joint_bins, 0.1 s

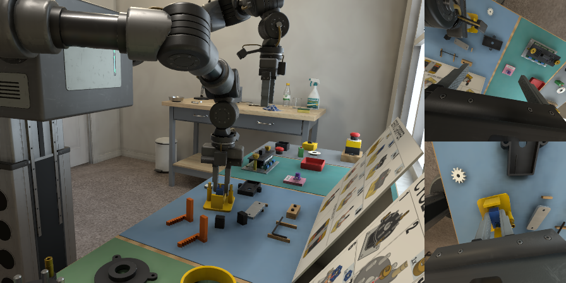R joints 91 -19 -115 76 -66 7 -90, 448 108 42, 0 0 -100, 99 11 0, 19. L joints 117 30 -108 97 -84 23 154, 540 249 279, 0 0 -100, 0 100 0, 110. Torso joints 741. Base. Camera 654 -676 361, -28 93 -23, 95 30 4

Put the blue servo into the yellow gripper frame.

128 127 128 127 128 128 127 0 128 128 128 128 128 128 128 255 128 128 128 128
